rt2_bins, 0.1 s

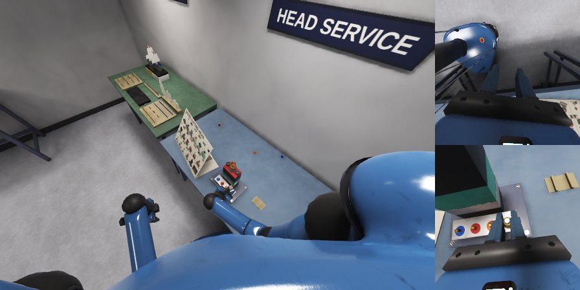R 383 -176 836, 33 -64 -70, -89 -46 0, 17. L 321 250 950, 0 -1 -100, 99 14 0, 36. Base. Camera 100 -18 1745, 58 -14 -80, -24 -97 0

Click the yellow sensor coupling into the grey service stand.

0 128 128 128 128 128 128 168 128 128 128 128 128 128 156 128 128 128
